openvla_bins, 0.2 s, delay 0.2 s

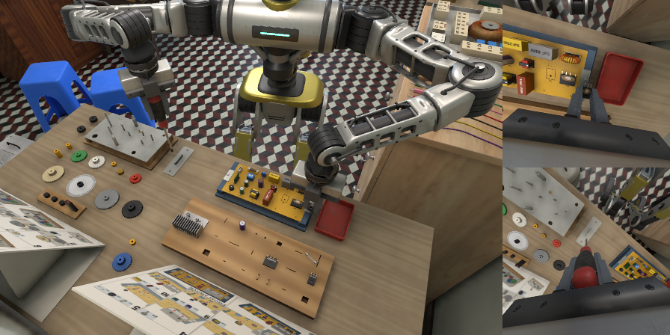R -231 -139 750, 3 63 77, 91 -33 24, 29. L 149 91 737, 2 63 77, 90 33 -29, 15. Base. Camera 673, -2 -64 -77

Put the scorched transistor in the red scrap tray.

128 128 128 128 128 128 1 142 137 123 128 128 128 0 128 128 128
